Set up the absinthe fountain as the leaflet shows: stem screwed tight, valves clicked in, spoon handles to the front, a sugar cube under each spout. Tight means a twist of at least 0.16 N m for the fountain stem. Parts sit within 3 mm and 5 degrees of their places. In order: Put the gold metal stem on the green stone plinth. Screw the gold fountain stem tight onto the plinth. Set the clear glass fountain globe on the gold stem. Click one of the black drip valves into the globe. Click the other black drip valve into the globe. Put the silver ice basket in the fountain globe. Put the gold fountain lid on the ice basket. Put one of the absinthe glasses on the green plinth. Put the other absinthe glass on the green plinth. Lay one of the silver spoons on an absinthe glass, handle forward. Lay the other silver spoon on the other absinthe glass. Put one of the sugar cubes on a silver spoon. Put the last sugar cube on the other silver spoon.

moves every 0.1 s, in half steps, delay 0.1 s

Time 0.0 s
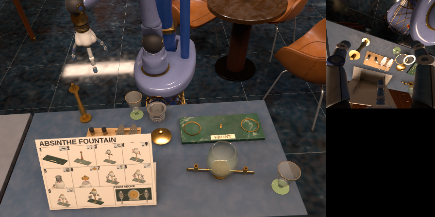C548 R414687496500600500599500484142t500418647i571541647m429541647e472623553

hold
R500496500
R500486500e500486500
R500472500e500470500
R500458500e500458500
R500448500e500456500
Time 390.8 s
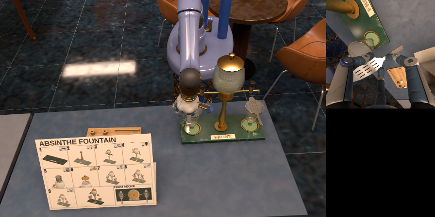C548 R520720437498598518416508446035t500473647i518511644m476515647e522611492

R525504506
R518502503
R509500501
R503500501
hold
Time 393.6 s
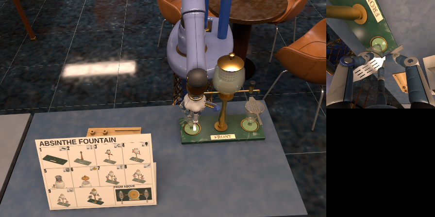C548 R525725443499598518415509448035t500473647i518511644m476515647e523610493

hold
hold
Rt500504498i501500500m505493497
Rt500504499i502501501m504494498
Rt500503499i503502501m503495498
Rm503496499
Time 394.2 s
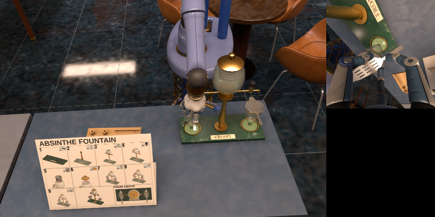C548 R525725443499598518415509448036t500472647i519511645m476514647e523610493

Ri502501501m502496499
Rt500503499i502501501
Rm502497499
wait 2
Rt500501500m501498500
R499498498t500499500m501500500
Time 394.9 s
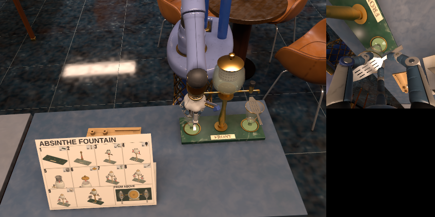C548 R525725443499598518415509448039t500472647i522513646m475515647e523610493

Rm499500500
Rt500498500i502501500m499501500
Rt500498500i503502500m498501500
Rt500498500m498501500
hold
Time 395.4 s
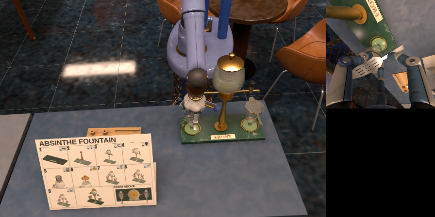C548 R525725443499598518415509448044t500469647i524514646m473516647e523610493

hold
Ri502501501
hold
Ri501501500
hold
hold
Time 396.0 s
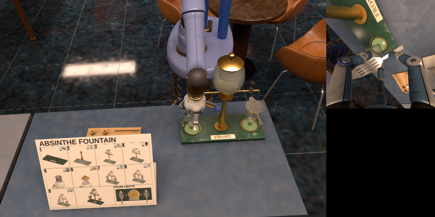C548 R525725443499598518415509448046t500469647i525515646m473517647e523610493

R499498498
hold
hold
R500498500i500499500
R499498498
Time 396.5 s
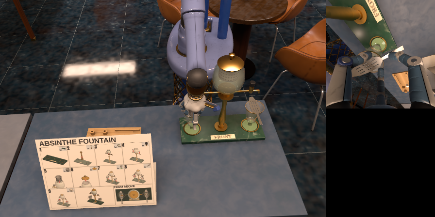C548 R525725443499598518415509448046t500469647i525515646m473517647e523610493

R501498496
hold
hold
hold
hold
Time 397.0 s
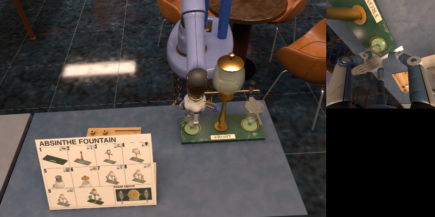C548 R525724442499598518415509448045t500469647i525514646m473517647e523611493

Ri499501501
hold
hold
hold
hold
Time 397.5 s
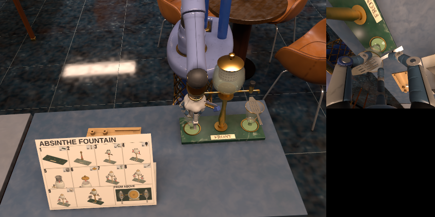C548 R525724442499598518415509448045t500469647i524515646m473517647e523611493

hold
hold
R500498500i501500500
hold
R500498500
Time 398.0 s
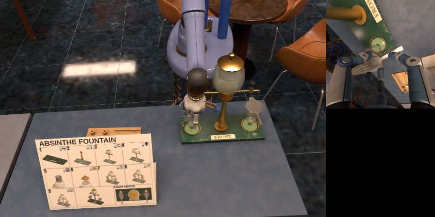C548 R525724442499598518415509448045t500469647i524515646m473517647e523611493

R499496498
R501496497
R501498497i501500500
R501498497i501500500
R499498496i501500499
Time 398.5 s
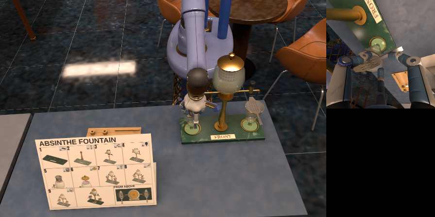C548 R525724441499598518415509448045t500469647i525514646m473517647e523610493

R499496496
hold
R501498497
R501498496i501501501
R501496496m500499500
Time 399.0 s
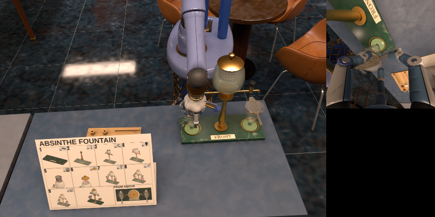C548 R525723440499598518415509448046t500469647i526515645m473517647e523611493

R499496496
R499496496
R499498496m501500499
hold
hold
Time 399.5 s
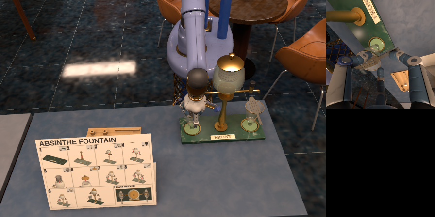C548 R525722440499598518415509448046t500469647i526515646m473516647e523611492

hold
R501498496
R499498492
R501500489
R501500489
R501498485
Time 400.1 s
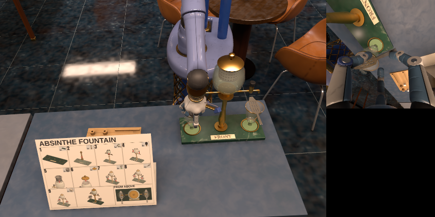C548 R525722437499598518415509448046t500469647i526515646m474516646e523612491

R502498480
R502498480
R502498480t500504499i498499500m502499500
R502500480t500506499i494496500m506496500
R502500480t500506500i492495501m508495501
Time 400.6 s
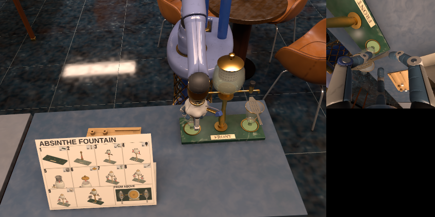C548 R526722432499598518415509448041t500472646i525514646m475515646e523615488

R502500480t500504500i496498500m504497500
R500502481t500504500i496498500m504497500
R501506483t500502500i497498499m503498499
R501508485i497498499m503498499
R501512491i499500500m501500500
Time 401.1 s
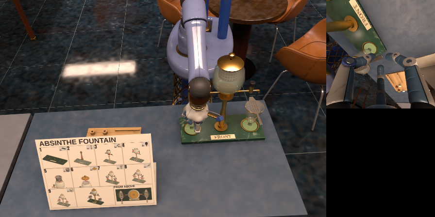C548 R526723427499598518415509448027t500477646i518510646m482510646e524619485

R499516496t500502499i498499499m502499499
R498516501t500502500i501500500m499500500
R498514501t500502499i498499499m502499499
R500510500t500501500
R500506500
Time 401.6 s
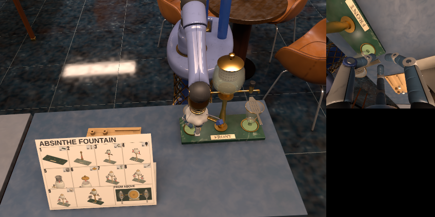C548 R526726427499598518415509448024t500479646i517510646m483510646e524620483

hold
Ri502501501m498501501
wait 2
R501500502t500500501
R499500504
R499502504
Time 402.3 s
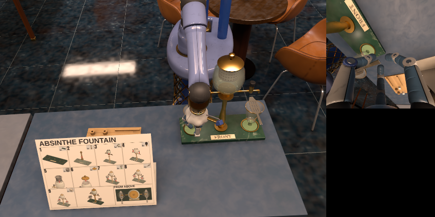C548 R526727427499598518415509448025t500479647i518510646m482510646e524620483

R499502504
hold
hold
Rt500504500i499499501m502499501
Rt500506500i497498501m503498501
Rt500506500i496498500m504498500
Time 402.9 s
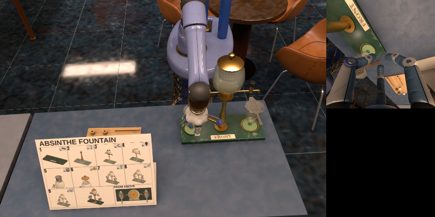C548 R526727428499598518415509448025t500480647i518510646m482510646e524620484

Rt500504500i495497500m505497500
Rt500503498i496498498m504498498
Rt500503498i496498498m504498498
Rt500503499
Rm502498499
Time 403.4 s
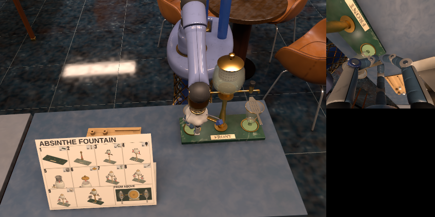C548 R526727428499598518415509448012t500487646i512507646m487508646e524620484

Rm502497499
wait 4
R499498498
hold
R499500498
R499500498
R499500496
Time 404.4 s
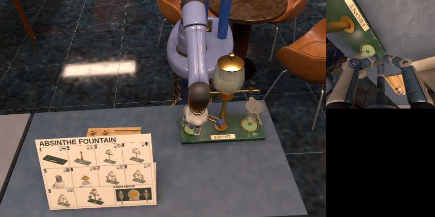C548 R526727427499598518415509448011t500487647i511506645m487508646e524620483

R499500498
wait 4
Rm501498499
Rt500501500m500499500
Rt500499500i501500500m499500500
Rt500498500i501501500m499501500
Rt500498500i502501500m498501500
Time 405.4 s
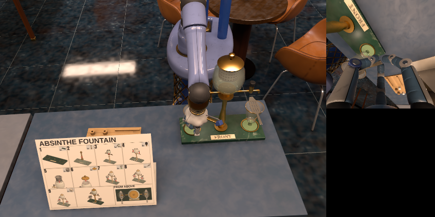C548 R526727427499598518415509448013t500486647i511507645m486509647e524621483

Rt500497500i503502500m498501500
Rt500493500i506503501m495503500
Rt500490500i509505501m493504500
Ri507504501m494503500
Rt500496500
Ri502501501
